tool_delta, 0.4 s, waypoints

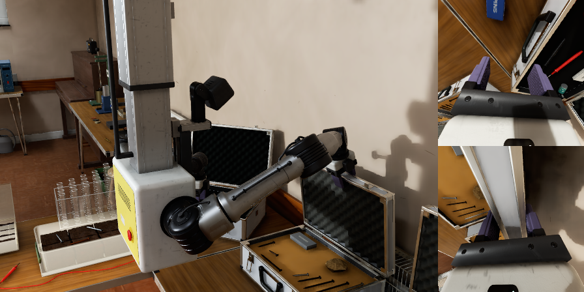R 442 602 1500, 31 94 16, 83 -34 43, 47. L -99 811 1800, 0 100 0, 26 0 97, 72. Camera 1014, 0 30 95, 100 1 0

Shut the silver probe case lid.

R500472491500500500499 L500500500500500500500
